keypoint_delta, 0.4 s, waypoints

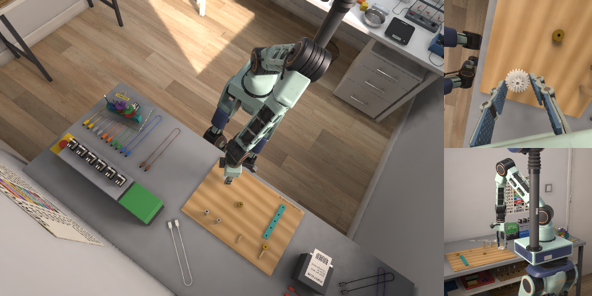R 148 1092 350, 0 100 0, -4 0 -100, 50. Base. Camera 1173, 10 91 40, 99 -11 0

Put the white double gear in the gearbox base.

R390453568499500494499500506 B500500500
